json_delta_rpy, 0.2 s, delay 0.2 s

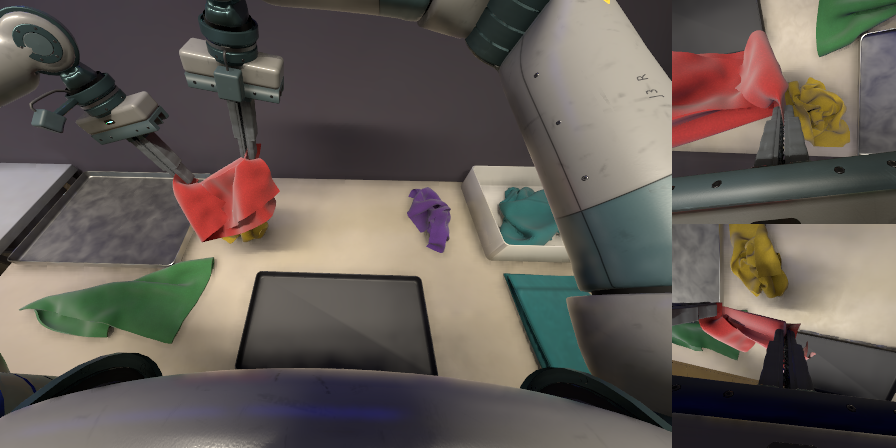R 502 184 375, 0 17 -98, 0 -98 -17, 3. L 503 349 298, 0 -26 -97, 1 97 -26, 3. Base. Camera 128 5 677, 56 2 -83, 3 -100 0

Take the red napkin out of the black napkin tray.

{"right": {"grip": 0.04}, "left": {"grip": 0.31}}
